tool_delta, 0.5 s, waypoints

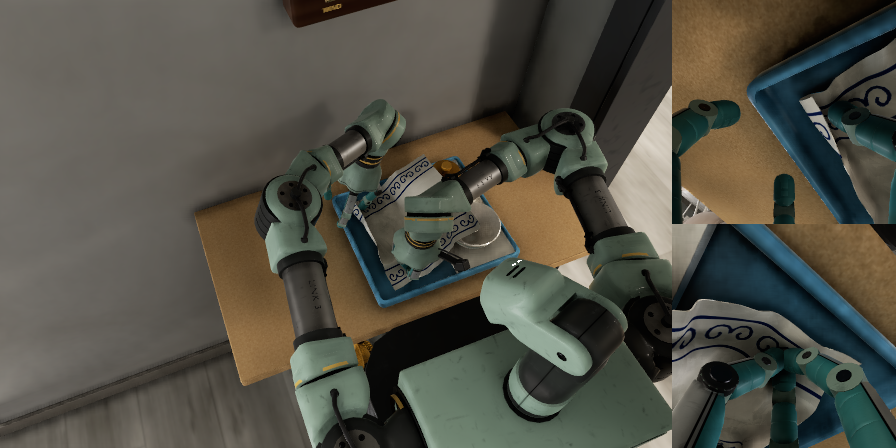R 102 982 532, -6 99 13, -86 2 -50, 0, tips 0 -6 148, 5 3 148, -5 3 149. L -31 966 672, -32 94 -12, 88 34 33, 73, tips 0 45 147, 39 -22 147, -39 -22 146. Base. Camera 1006, -4 84 54, 100 5 0

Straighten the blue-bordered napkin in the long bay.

R502500503500501500515t500517491i481489487m521488485 L500505508500500500501t500500500i500500500m500500500 B500500500
